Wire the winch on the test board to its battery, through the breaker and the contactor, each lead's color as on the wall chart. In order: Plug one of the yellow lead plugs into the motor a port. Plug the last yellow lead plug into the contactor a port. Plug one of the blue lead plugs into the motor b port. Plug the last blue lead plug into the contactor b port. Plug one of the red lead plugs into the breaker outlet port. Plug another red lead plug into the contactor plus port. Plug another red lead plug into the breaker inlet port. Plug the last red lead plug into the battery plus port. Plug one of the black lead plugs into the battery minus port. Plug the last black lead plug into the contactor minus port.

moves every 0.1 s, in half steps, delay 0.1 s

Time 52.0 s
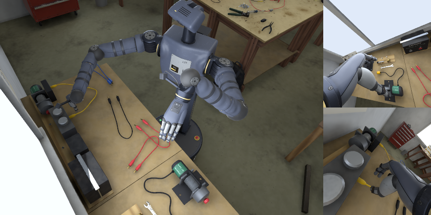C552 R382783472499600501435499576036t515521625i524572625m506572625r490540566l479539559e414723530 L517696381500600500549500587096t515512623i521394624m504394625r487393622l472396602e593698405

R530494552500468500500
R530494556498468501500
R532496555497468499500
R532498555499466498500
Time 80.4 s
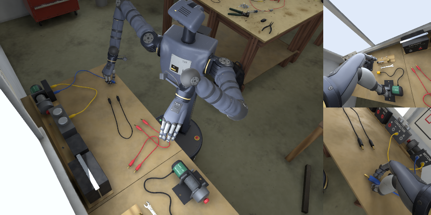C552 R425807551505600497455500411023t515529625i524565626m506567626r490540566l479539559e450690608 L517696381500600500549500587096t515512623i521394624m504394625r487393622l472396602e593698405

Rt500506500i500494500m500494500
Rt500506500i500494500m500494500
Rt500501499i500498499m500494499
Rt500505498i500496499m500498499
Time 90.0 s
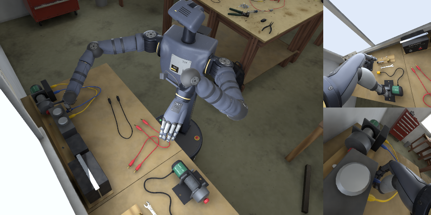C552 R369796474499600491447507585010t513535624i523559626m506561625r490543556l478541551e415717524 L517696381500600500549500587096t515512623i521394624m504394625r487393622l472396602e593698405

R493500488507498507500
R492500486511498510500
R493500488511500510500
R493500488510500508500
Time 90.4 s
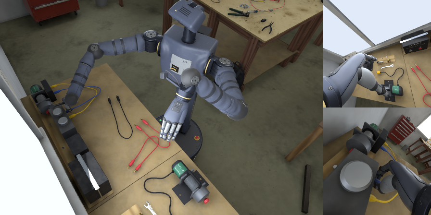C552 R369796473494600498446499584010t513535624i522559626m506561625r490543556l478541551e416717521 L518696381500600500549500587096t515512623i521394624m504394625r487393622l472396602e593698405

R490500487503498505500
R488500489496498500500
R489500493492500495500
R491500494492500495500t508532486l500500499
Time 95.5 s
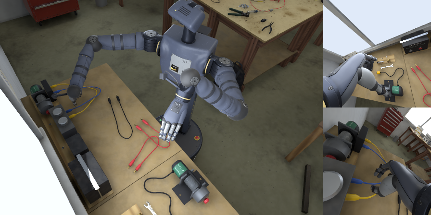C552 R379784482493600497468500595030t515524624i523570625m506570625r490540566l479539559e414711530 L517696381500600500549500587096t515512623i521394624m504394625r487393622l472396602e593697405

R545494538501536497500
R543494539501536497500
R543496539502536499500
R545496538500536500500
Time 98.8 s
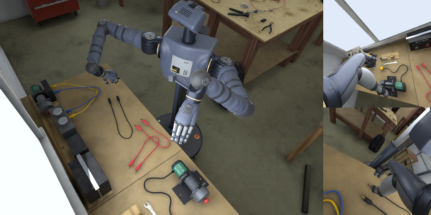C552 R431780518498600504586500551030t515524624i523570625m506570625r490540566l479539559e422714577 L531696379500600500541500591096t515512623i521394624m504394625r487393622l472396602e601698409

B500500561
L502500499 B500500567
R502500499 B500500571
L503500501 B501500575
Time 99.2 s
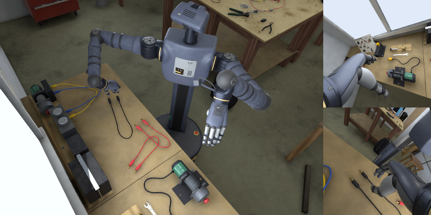C552 R436779495497600504574500567030t515524624i523570625m506570625r490540566l479539559e415714552 L561696377500600500523500597096t515512623i521394624m504394625r487393622l472396602e623698420

B501500577
B500500578
B500500577
B500500575
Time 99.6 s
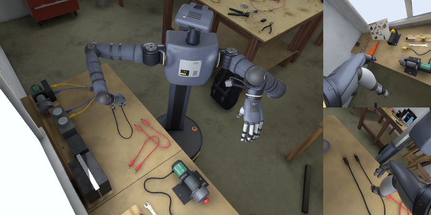C552 R448780468496600503557500582030t515524624i523570625m506570625r490540566l479539559e414714519 L597696383500600500499500600096t515512623i521394624m504394625r487393622l472396602e647698439

B500500571
L500500500 B500500566
B500500560
B500500552
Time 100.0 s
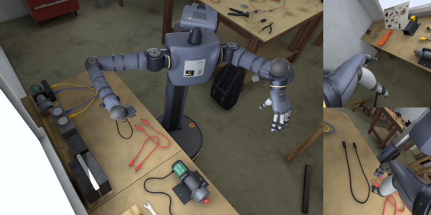C552 R463779447495600502538500593030t515524624i523570625m506570625r490540566l479539559e420714488 L627696396500600500478500598096t515512623i521394624m504394625r487393622l472396602e665698462

B500500543
R498500501 B500500534
R497500502 L497500499 B500500524
L496500498 B500500514
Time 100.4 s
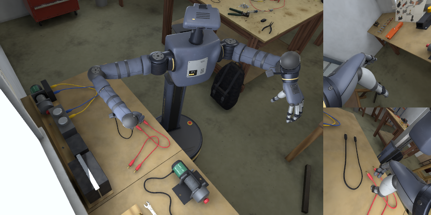C552 R474779437495600502526500597030t515524624i523570625m506570625r490540566l479539559e427714470 L643696406500600500466500594096t515512623i521394624m504394625r487393622l472396602e673698478

L494500499
hold
R498500501
hold
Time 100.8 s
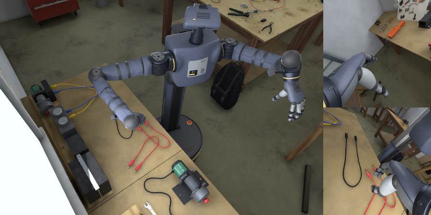C552 R475779435495600502524500597030t515524624i523570625m506570625r490540566l479539559e428714467 L644696408500600500464500593096t515512623i521394624m504394625r487393622l472396602e674698481

hold
hold
R502504503500502500500t500498500i500502500m500502500
R501510506500506500500
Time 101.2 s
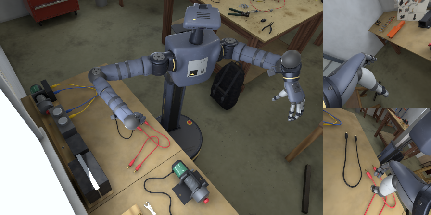C552 R475779436495600501525500597030t515524624i523570625m506570625r490540566l479539559e428714468 L645696408500600500465500594096t515512623i521394624m504394625r487393622l472396602e674698481

R503516512500512500500
R506522517500516500500
R507530522500520500500
R507536526500524500500
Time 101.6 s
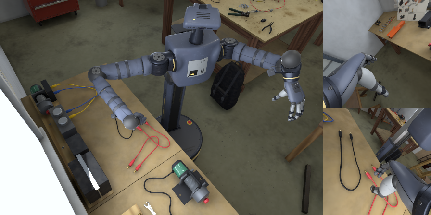C552 R476784439495600502534500594034t515522624i523571625m506572625r490540566l479539559e427714470 L644696408500600500465500594096t515512623i521394624m504394625r487393622l472396602e674698481

R507540531500526500500
R507544534500526500500
R508542532500526500500
R509536530500524500500
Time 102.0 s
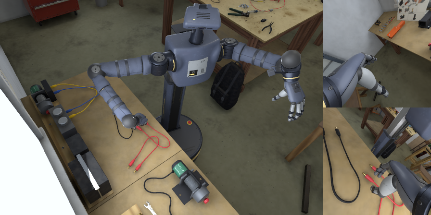C552 R478793446495600503552500585034t515522624i523571625m506572625r490540566l479539559e426713474 L644696408500600500465500594096t515512623i521394624m504394625r487393622l472396602e674698481

R508530524500520500500
R503522517500516500500
R502514511500510500500
R503508505499506498500
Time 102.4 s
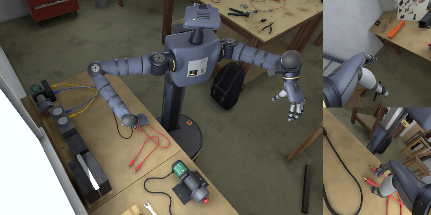C552 R479799450495600504564500577034t515522624i523571625m506572625r490540566l479539559e425712477 L644696408500600500465500594096t515512623i521394624m504394625r487393622l472396602e674698481

hold
hold
R500500500
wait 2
R502504499
R502510499
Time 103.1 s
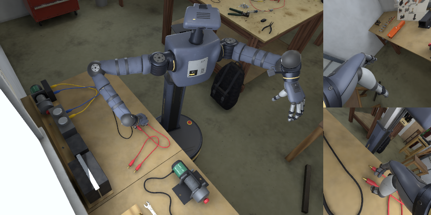C552 R480800451496600504565500576034t515522624i523571625m506572625r490540566l479539559e425712478 L644696408500600500465500594096t515512623i521394624m504394625r487393622l472396602e674698481

R502518499
R504522500
R502522499
R499520498
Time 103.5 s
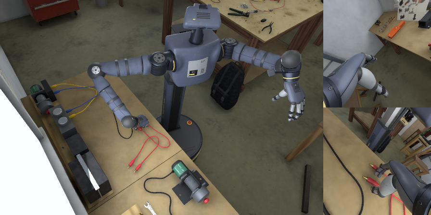C552 R480804450496600504565500576034t515522624i523571625m506572625r490540566l479539559e426713475 L644696408500600500465500594096t515512623i521394624m504394625r487393622l472396602e674698481

R499514498
R500508500
hold
hold
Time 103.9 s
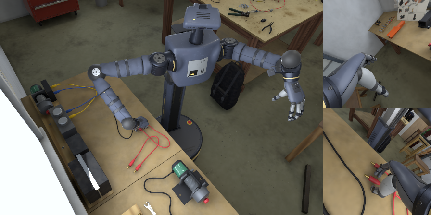C552 R480807450496600504565500576034t515522624i523571625m506572625r490540566l479539559e426713473 L644696408500600500465500594096t515512623i521394624m504394625r487393622l472396602e674698481

hold
Rt500505500i500495500m500496500
hold
Ri500495500m500496500
Rt500504500i500495500m500496500
Ri500495500m500496500
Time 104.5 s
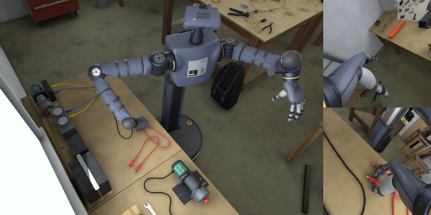C552 R480807450496600504565500576025t515527624i523567625m506568625r490540566l479539559e426713473 L644696408500600500465500594096t515512623i521394624m504394625r487393622l472396602e674698481

Rt500504500i500495500m500496500
Rt500504500i500495500m500496500
Ri500495500m500496500
Rt500504500i500494500m500496500
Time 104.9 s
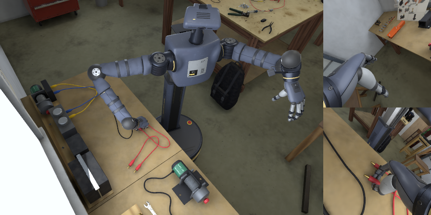C552 R480807450496600504565500576016t515531624i524561626m506563625r490540566l479539559e426713473 L644696408500600500465500594096t515512623i521394624m504394625r487393622l472396602e674698481

Rt500499500i500500499m500496500
Rm500495500
Rt501507498i499495498m500499499
Rt501515496i499491498m500497498r500500497l500500498
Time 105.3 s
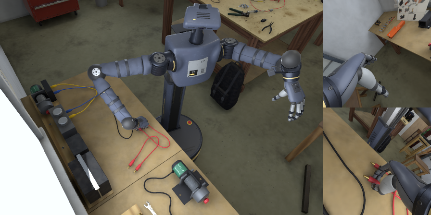C552 R480807450496600504565500576014t515530625i524559625m507559625r490540566l479539559e426713473 L644696408500600500465500594096t515512623i521394624m504394625r487393622l472396602e674698481

Rt501519494i499490498m499495497
Rr500500497l501500497
Rt502516495r500500497
Ri498490496l501501498
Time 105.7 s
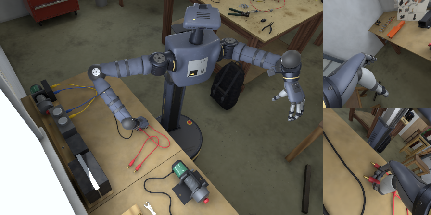C552 R480807450496600504565500576011t514533624i525558626m506559625r490540563l479539557e426713473 L644696408500600500465500594096t515512623i521394624m504394625r487393622l472396602e674698481

Rr500500497l500500498
hold
R498498501t503516495i497491497r500500497l500500498
R498494504
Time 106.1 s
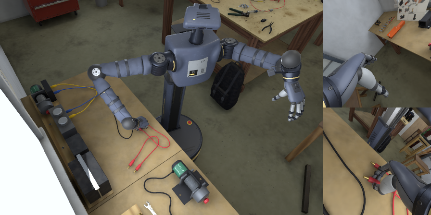C552 R480807450496600504565500576011t514532624i525557625m506559625r490540560l479540555e426713473 L644696408500600500465500594096t515512623i521394624m504394625r487393622l472396602e674698481

R494486506500498500500r500501498l500501498
R490476506e493502526
R485468510500496500500
R477460512500494500500i498490496r499501499l500501499
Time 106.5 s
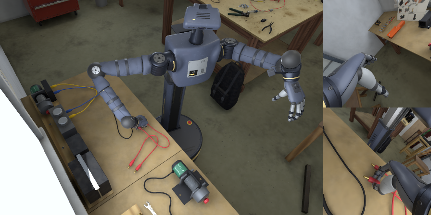C552 R479804451496600504564500577011t514533624i524558626m506559625r491541557l479541552e426713476 L644696407500600500465500594096t515512623i521394624m504394625r487393622l472396602e674698481

R471464514500488500500
R466480514501478502500
R458490512501472502500r500502499
R451492509500470500500e497500521
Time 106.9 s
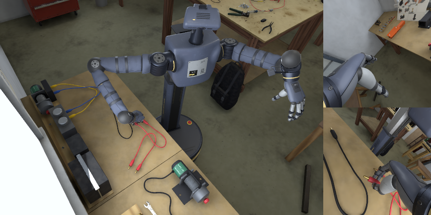C552 R473797454495600503556500583011t514533624i523558626m506559625r490542556l478542552e424711484 L644696408500600500465500594096t515512623i521394624m504394625r487393622l472396602e674698481

R445492506500470500500
R442494501500470500500
R442496498500472500500
R444496493500472500500
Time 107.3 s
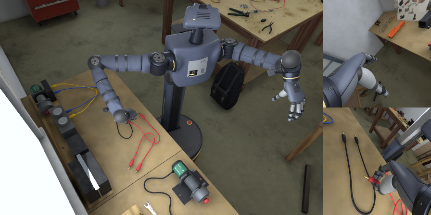C552 R461796455495600502536500593011t514533624i523558626m506559625r490543556l478542551e424710488 L644696408500600500465500594096t515512623i521394624m504394625r487393622l472396602e674698481

R444496490501470502500
R448496488501470502500e500502500
R454496486500470500500
R459496483500470500500
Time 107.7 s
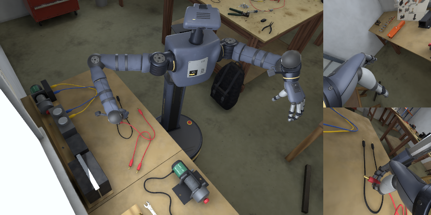C552 R448795453495600501514500599011t514533624i523558626m506559625r490543556l478542551e424709489 L645696407500600500465500594096t515512623i521394624m504394625r487393622l472396602e674698481

R461498479500470500500
R462500477501470502500
R463500474499470503500
R460500470498472501500
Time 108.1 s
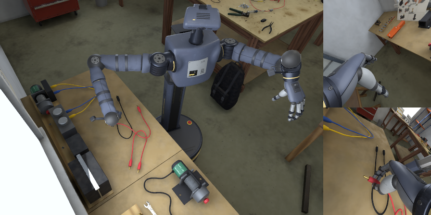C552 R439794449496600500491499600011t514533624i523558626m506559625r490543556l478542551e424709487 L644696408500600500465500594096t515512623i521394624m504394625r487393622l472396602e674698481

R460502470500472500500
R461502472500470500500
R463502471498470501500
R465504470498474501500e501506490
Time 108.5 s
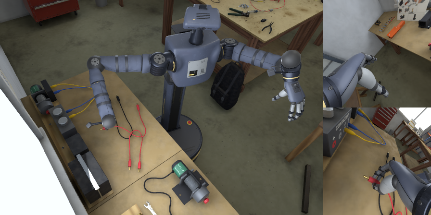C552 R430795442496600499469500595011t514533624i523558626m506559625r490543556l478542551e424709484 L644696408500600500465500594096t515512623i521394624m504394625r487393622l472396602e674698481

R471504473501478502500
R479502478500482500500
R485502483500486500500
R491500489498490501500t503515495i498489496
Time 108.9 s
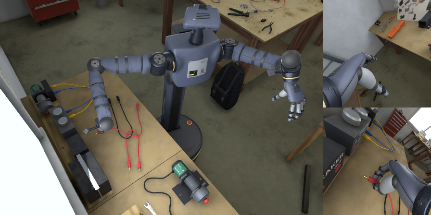C552 R424795436496600498453499588011t514533624i523558626m506559625r490543556l478542551e425710482 L644696407500600500465500594096t515512623i521394624m504394625r487393622l472396602e674698481

R496500493
hold
hold
hold
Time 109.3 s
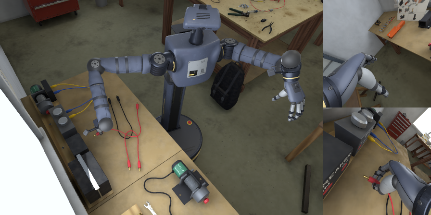C552 R423796434496600498449500586011t515532624i523558626m506559625r490543556l478542551e425710481 L644696408500600500465500594096t515512623i521394624m504394625r487393622l472396602e674698481

R494498499
R487496494500498500500
R480498487498496501500
R476500480499496503500
R473498479499496503500
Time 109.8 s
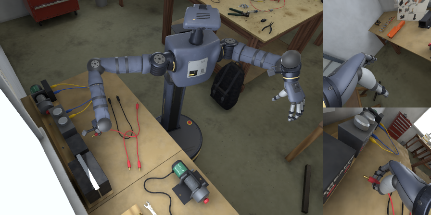C552 R420795433495600497448500585011t515532624i523558626m506559625r490543556l478542551e425710481 L644696408500600500465500594096t515512623i521394624m504394625r487393622l472396602e674698481

R471498480498496504500
R472498482
R475498483
R480498487500498500500
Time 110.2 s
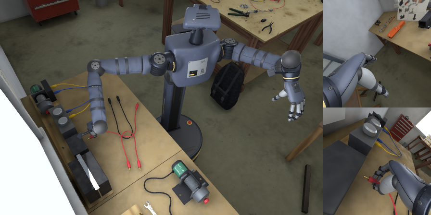C552 R414795428493600496446500584011t515532624i523558626m506559625r490543556l478542551e425710478 L644696407500600500465500594096t515512623i521394624m504394625r487393622l472396602e674698481

R488500491
R495500496
hold
hold
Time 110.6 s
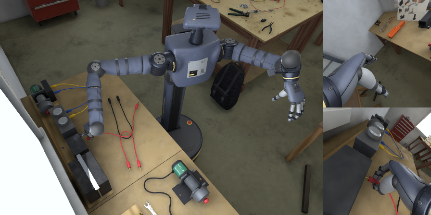C552 R410795426494600496445500583011t515532624i523558626m506559625r490543556l478542551e426710477 L644696407500600500465500594096t515512623i521394624m504394625r487393622l472396602e674698481

hold
R496500498
R492502495
R492502495
R493500497
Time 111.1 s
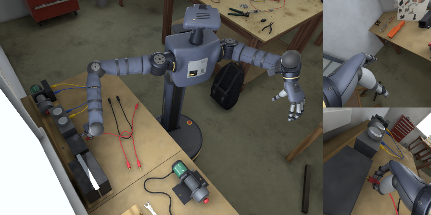C552 R410795425493600496445500583011t515532624i523558626m506559625r490543556l478542551e426710476 L644696408500600500465500594096t515512623i521394624m504394625r487393622l472396602e674698481

R495500496
hold
R499500498
hold
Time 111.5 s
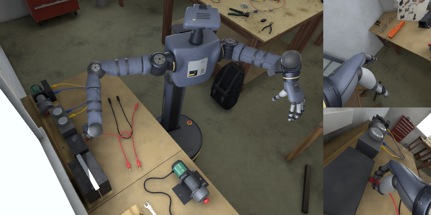C552 R409795425494600496445500583011t514532624i523558625m506559625r490543556l478542551e426711475 L644696408500600500465500594096t515512623i521394624m504394625r487393622l472396602e674698481

hold
R497500499t503518494i498487495m500493497
R494500499t504528489i497482492m500489494
R493500497496500498500t505530487i497481491m500487493
R492500495495500496500t506531487i497481491m499487494
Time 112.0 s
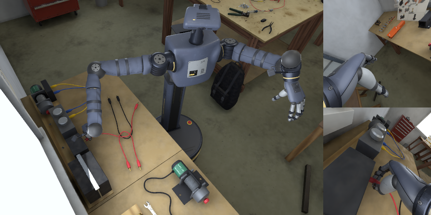C552 R408795424494600496445500583010t514533624i522557625m506559625r490543556l478542551e426711475 L645696408500600500465500594096t515512623i521394624m504394625r487393622l472396602e674698481

R490500495492500495500m499488494
R489500493491500494500
R489500493
R491500494501500502500
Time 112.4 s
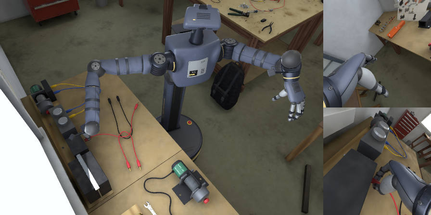C552 R407795423498600491445506583010t512532624i518556625m506558624r490543556l478542551e425710477 L645696408500600500465500594096t515512623i521394624m504394625r487393622l472396602e674698481

R493500493506500506500
R494500490510500508500
R494500490512500509500
R491502489511500510500
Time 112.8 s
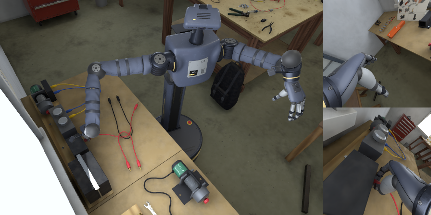C552 R406795423494600496445500583010t511532624i518557625m506558624r490543556l478542551e426711474 L645696408500600500465500594096t515512623i521394624m504394625r487393622l472396602e674698481

R489502490503500505500t510532486i502481492m499489495
R489502493497500499500
R487502494493500497500
R489504493492500495500i493485493
